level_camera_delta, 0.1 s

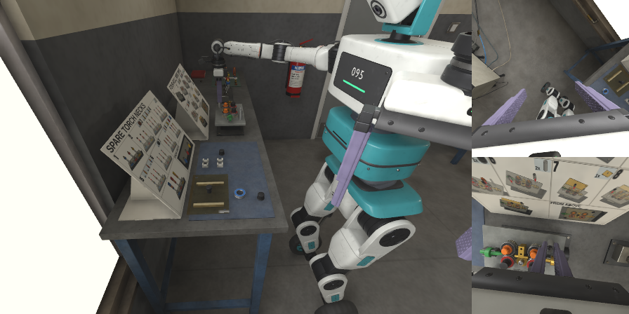R -84 425 1119, 0 100 0, -5 0 100, 17. L 206 219 173, 0 100 0, -84 0 55, 128. Base. Camera 542, 0 59 81, 100 -1 0

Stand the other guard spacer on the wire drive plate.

R500501500500500500510 L500500500500500500500 B500500500
